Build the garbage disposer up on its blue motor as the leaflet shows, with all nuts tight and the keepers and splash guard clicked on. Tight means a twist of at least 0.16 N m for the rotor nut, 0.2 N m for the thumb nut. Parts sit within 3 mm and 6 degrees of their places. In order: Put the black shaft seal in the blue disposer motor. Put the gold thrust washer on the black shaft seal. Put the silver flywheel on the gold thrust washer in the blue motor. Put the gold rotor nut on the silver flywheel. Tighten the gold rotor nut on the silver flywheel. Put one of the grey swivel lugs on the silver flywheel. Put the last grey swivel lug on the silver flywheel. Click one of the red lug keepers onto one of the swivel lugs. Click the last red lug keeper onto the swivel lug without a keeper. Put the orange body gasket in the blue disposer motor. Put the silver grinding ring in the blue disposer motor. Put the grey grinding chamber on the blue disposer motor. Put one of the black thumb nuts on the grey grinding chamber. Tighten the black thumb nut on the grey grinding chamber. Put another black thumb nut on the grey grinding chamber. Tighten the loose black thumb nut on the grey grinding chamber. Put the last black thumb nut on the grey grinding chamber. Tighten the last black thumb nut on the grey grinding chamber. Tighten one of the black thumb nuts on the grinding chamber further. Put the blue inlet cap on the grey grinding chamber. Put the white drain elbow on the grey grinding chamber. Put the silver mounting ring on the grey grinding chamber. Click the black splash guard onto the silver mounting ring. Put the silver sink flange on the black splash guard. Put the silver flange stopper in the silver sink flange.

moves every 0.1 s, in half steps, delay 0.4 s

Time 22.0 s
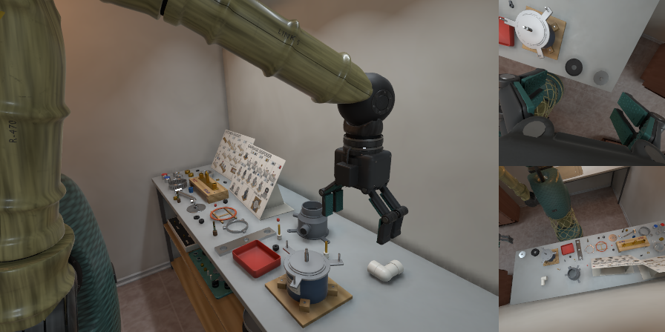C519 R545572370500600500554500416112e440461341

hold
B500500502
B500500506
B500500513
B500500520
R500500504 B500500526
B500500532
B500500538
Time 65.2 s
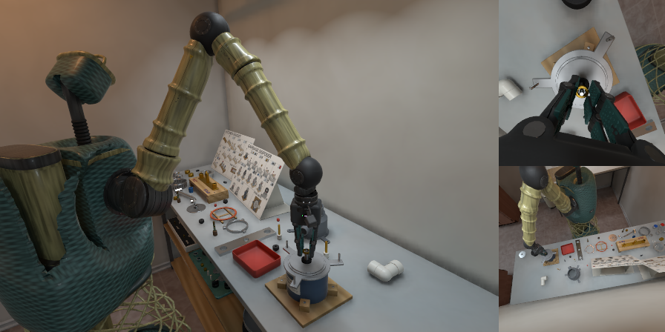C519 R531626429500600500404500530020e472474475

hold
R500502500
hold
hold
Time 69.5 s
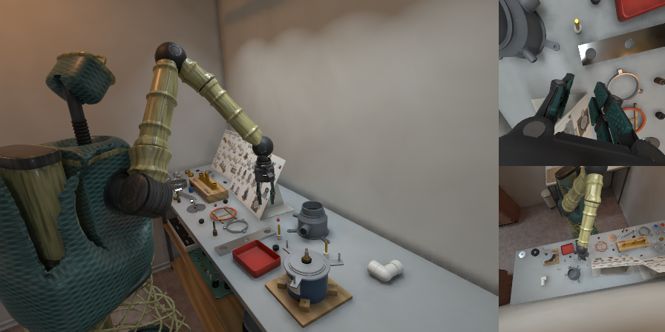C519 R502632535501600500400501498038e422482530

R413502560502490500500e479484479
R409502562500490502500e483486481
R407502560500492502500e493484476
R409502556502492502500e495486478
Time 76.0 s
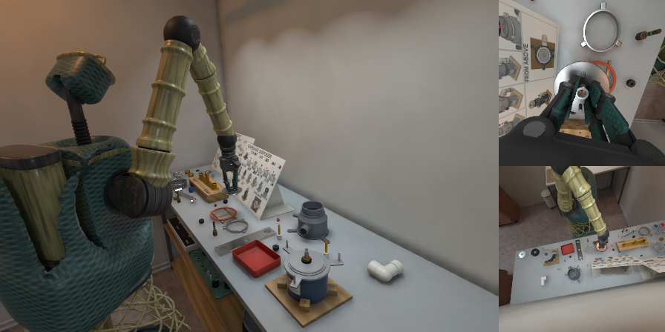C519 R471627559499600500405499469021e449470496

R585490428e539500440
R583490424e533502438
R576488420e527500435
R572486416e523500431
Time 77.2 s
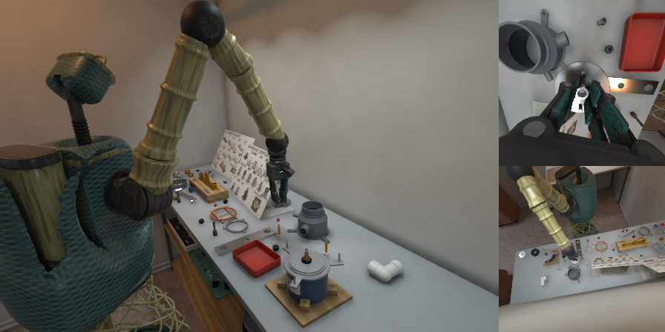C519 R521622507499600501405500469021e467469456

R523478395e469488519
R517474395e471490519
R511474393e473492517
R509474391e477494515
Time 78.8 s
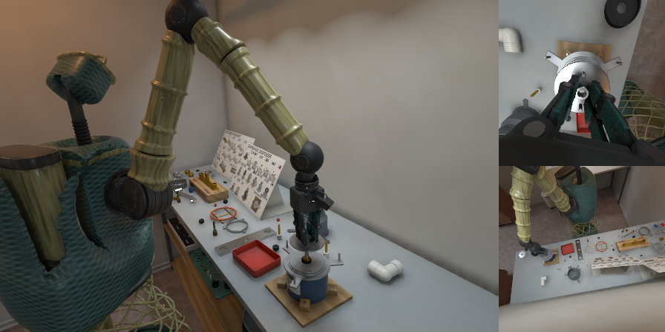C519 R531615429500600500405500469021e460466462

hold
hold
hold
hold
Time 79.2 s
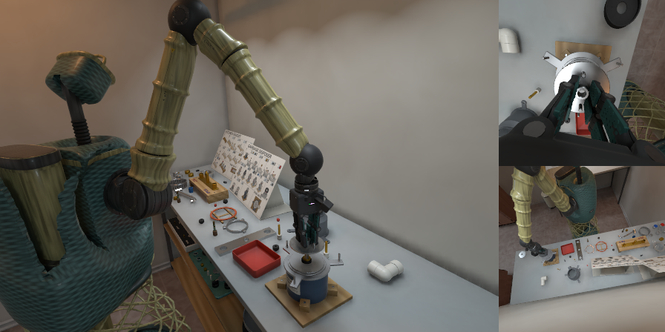C519 R531615429500600500405500469021e460466462

R500496502
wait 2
R498498500
R498500500
R498512502e515508519
R498524504498502500500e530516537
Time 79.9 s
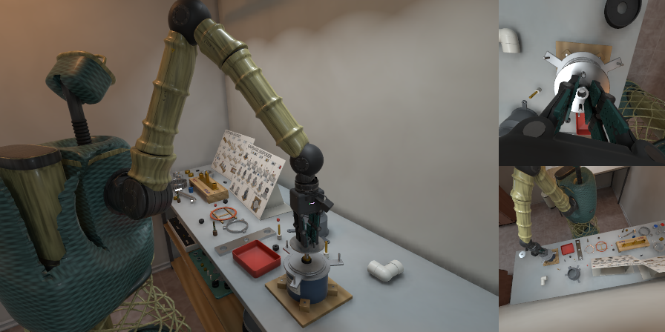C519 R531615429500600500405500469021e460466463

R498534504e538522534
R498538502e539522528
R498532500e533520516
R498524500e524516509
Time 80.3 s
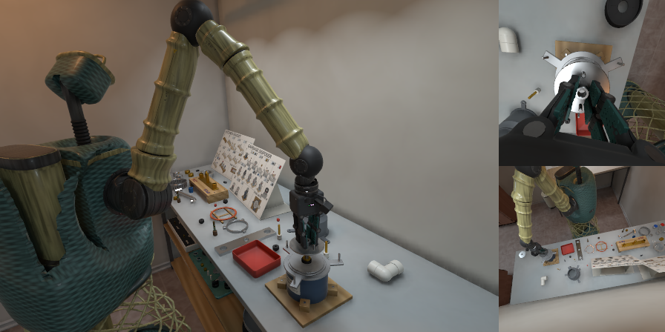C519 R531618429500600500405500469021e463468466

R498516500e519512511
R498508500500500500500e513510513
R498502500
hold
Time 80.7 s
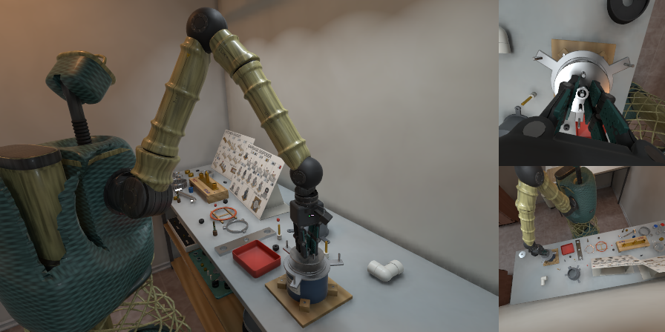C519 R531626429500600499405500469021e471472470

hold
R498502500500500500515
R498502500500500500514
hold
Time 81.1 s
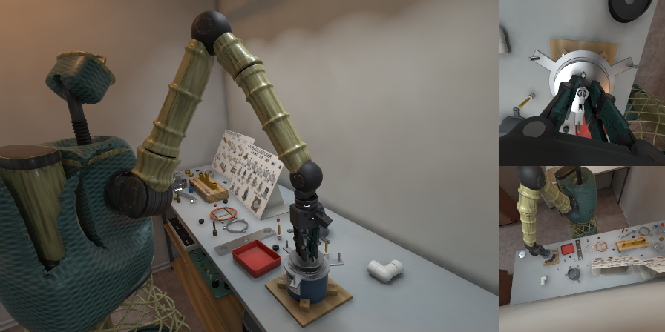C519 R531627429500600499405500469021e472473472

hold
hold
hold
R500480500
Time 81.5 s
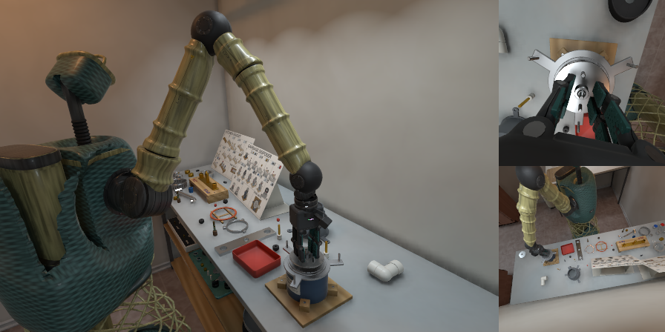C519 R531628429500600500405500469035e472473472

R500458504500498500507e474494537
R501438530500488500500
R501434560498474500500e441488571
R500460590500460500500e447496575
R501494614500448500500
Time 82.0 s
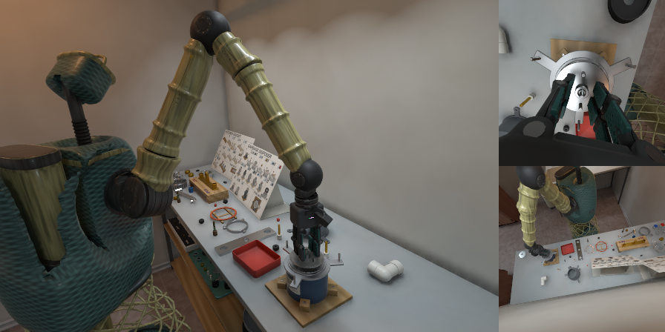C519 R531623429500600500405500469035e469472475

R502512622500442502500
R502514622502442502500
R498516624502440500500
R492518625502440500500
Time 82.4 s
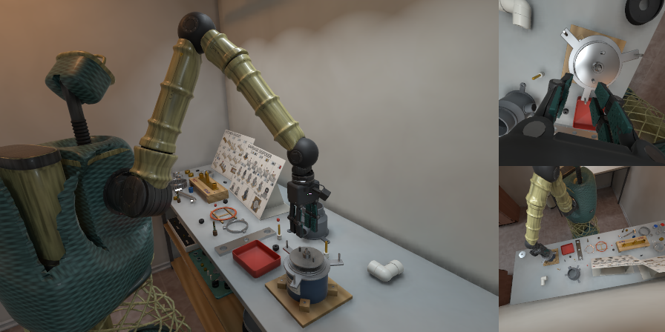C519 R531615445500600499415500448042e460471487

R484516623502442500500
R478514621502442500500
R468512620502440500500
R460512620504440500500
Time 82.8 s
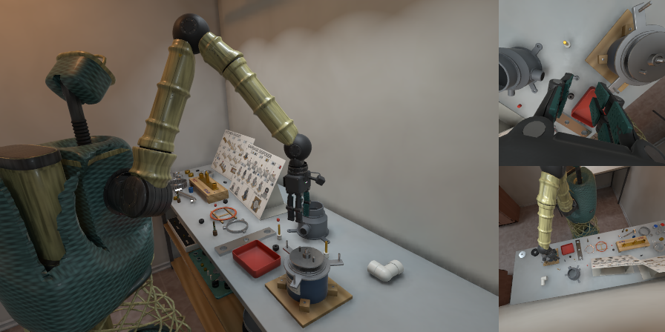C519 R531619475500600498450498413042e453470494

R454510618504442500500
R449508615502442500500
R439508609502442502500
R429508603502442502500
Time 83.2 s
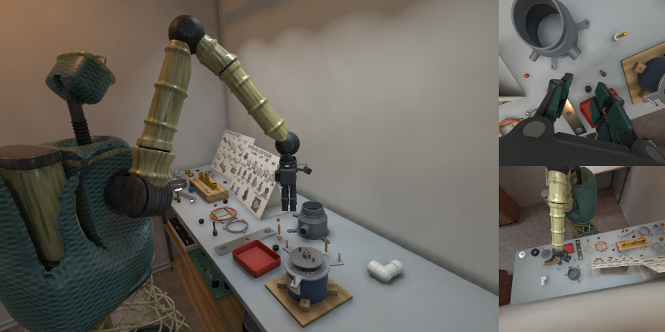C519 R524622501500600498493498400042e449470497

R423506598504440500500e474494505
R418504594504440500500e474496505
R414506590502442502500
R410508588502442502500
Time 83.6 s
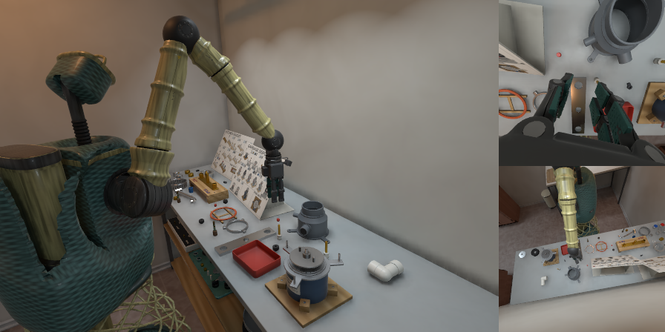C519 R513623522501600498530498405042e445470500

R408508582502440502500
R401506575502440502500
R397504569502442502500
R395504565502442502500
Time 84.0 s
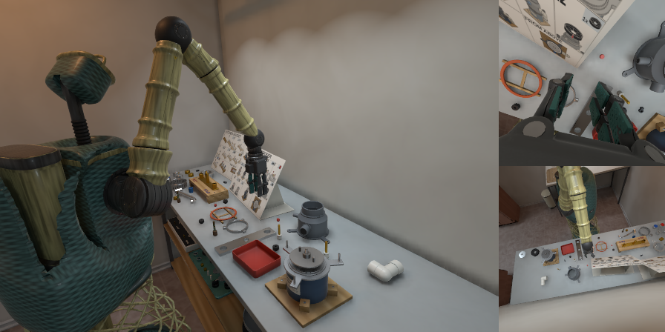C519 R493625544501600499572498431042e436469504

R393504565502442502500e490500500
R393502563502442502500e492502504
R395502563502440502500e491504512
R397504567502442502500e491508522
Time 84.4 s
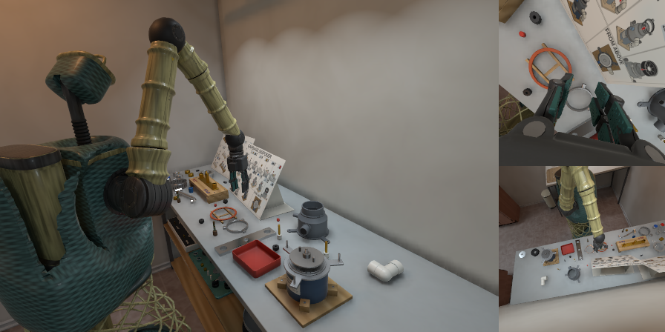C519 R471627560501600499595498469042e430469506

R397508567502442502500e491512526
R397510563500442504500e491516530
R395508565500442504500e492518534
R393508569502440502500
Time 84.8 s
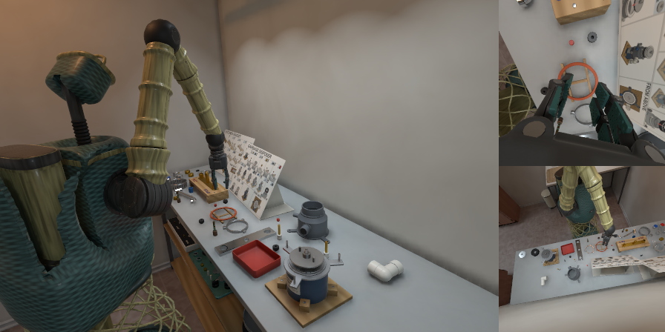C519 R448628573502600500599498513042e426470510

R393510569502440502500
R393512567502442502500
R397512567502442502500
R395510569502442502500
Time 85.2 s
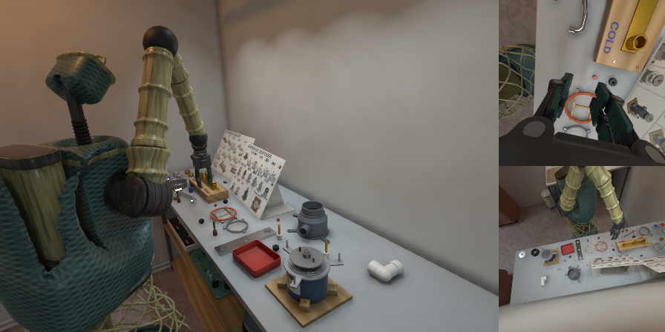C519 R425630588501600499584499555042e421474518

R395510571500442502500
R395514569500440502500
R399530565502440502500e501554566
R409544556502446502500e521568573
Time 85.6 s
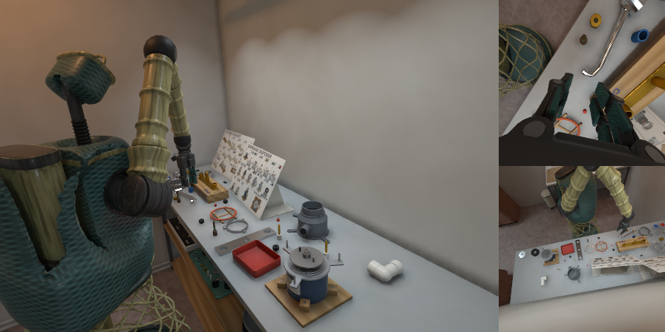C519 R402633602501600500552500585042e417481529

R440558539502466502500e517564563
R473564519502486502500
R490552504e508536534
R500534500e525526523
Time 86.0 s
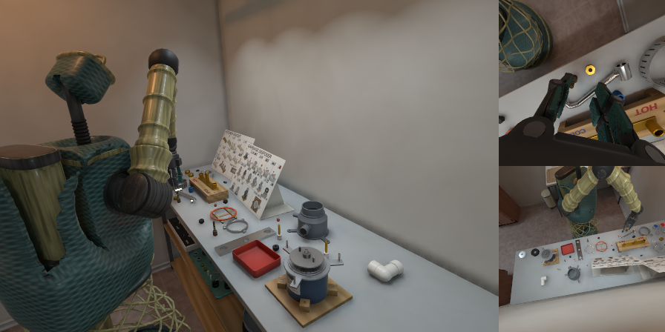C519 R380639616501600499511500599042e417493544

R504516502
R502504500
hold
hold
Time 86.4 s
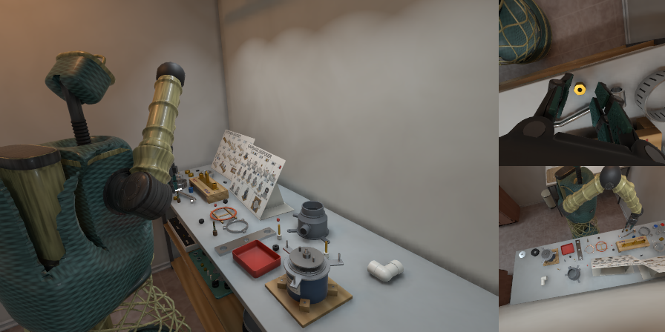C519 R377650618501600500505500600042e418501551

hold
hold
hold
R498516500500510500500
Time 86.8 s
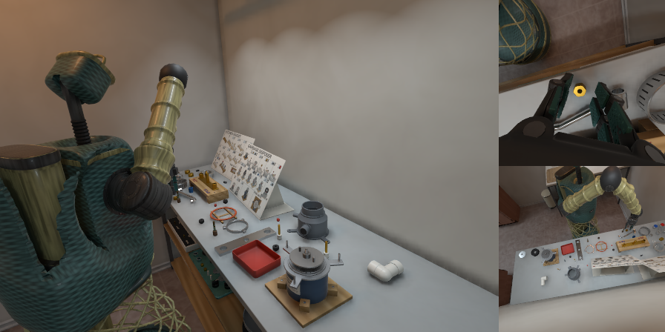C519 R377651618500600500505500600042e420502552

R496532502500520500500e493520516
R496536502500516500500e509528522
R498532500
R500522498e507518514
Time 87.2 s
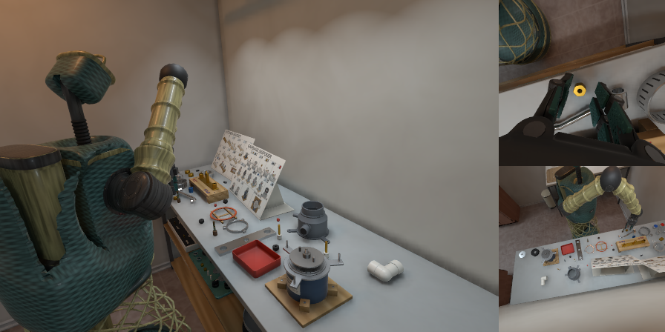C519 R377652618500600500508500600042e419503553

R498516498e510516510
hold
R500502500
R500498500500500500470
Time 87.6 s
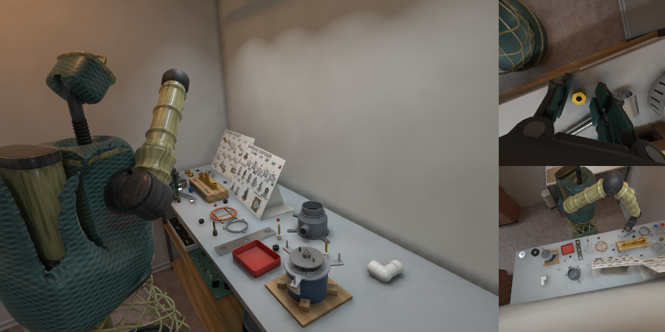C519 R377659618500600500515500599042e420507556

hold
R500500500
hold
R500498500
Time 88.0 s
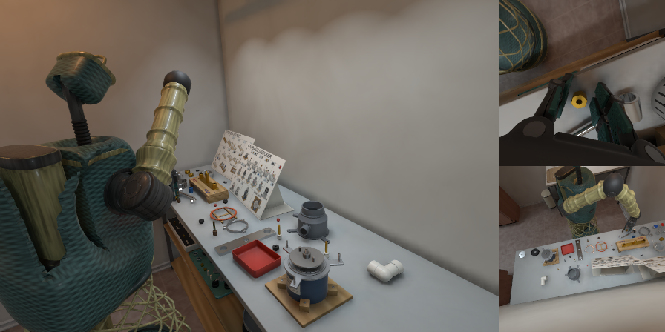C519 R376660618500600500515500599042e421509557

R500482500
R500462498
R500452498
R500456498
R500476500
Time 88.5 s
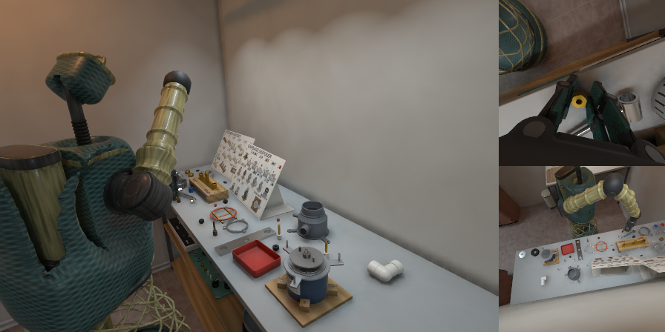C519 R376660618500600500515500599027e421508557

R500492500
R500498500
hold
R500496500
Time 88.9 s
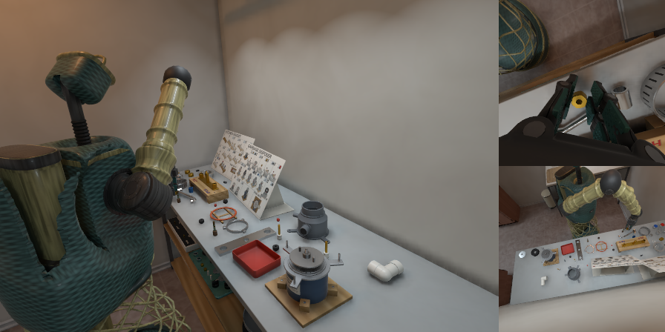C519 R376651618500600500515500599027e423503553

R500484500
R504464498
R518442491500506500500
R535430482500512500500
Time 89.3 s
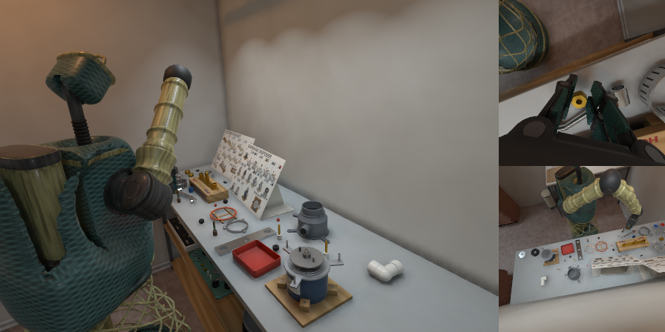C519 R376650618500600500515500599027e424503552

R563442469498520500500
R584462458498528500500
R594482452500530500500
R598488451500530500500
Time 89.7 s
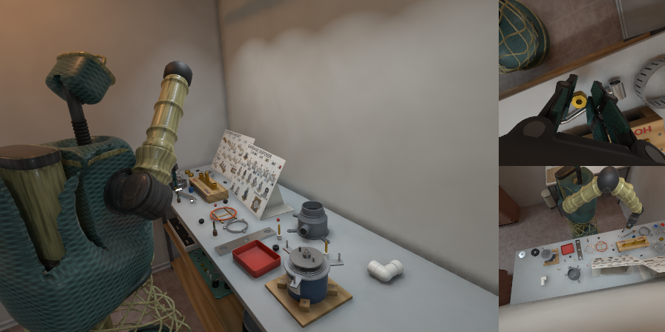C519 R379641617500600501518499598027e428496545

R596490453498530500500
R594490454498532498500
R594490452498532498500
R594488450500530498500
